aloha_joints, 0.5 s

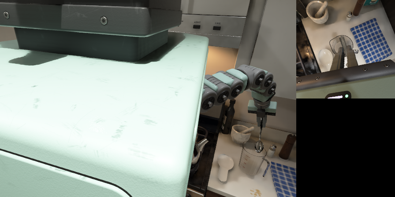R joints -6 34 25 0 -8 -24 -29, 771 -420 1241, 34 -29 -90, -29 -94 20, 10. Torso joints 549. Base. Camera -173 -100 1739, 87 26 -42, 30 -95 4
[-0.103, 0.591, 0.430, 0.002, -0.131, -0.417, -0.515, 0.09, 0.549, 0.000, 0.000, 0.000]

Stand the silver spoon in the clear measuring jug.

[-0.134, 0.578, 0.463, -0.017, -0.028, -0.319, -0.279, 0.00, 0.551, 0.000, 0.000, 0.000]
